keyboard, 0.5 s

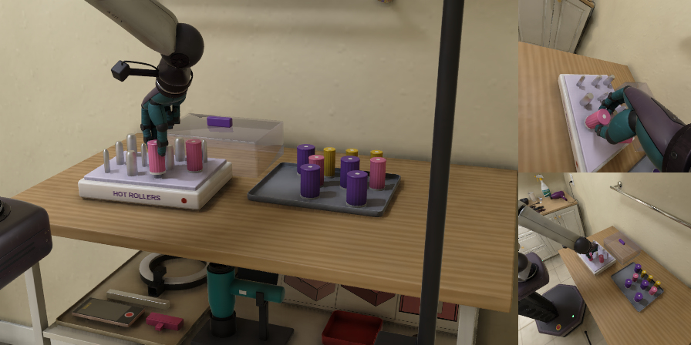R -203 377 1211, -1 100 -1, -46 0 89, 23, tips 15 28 124, 24 67 125, 6 64 125, -10 43 56, -22 41 51. Base. Camera 488, -1 34 94, 100 2 0

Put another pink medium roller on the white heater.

> d1 f13 s1 x15
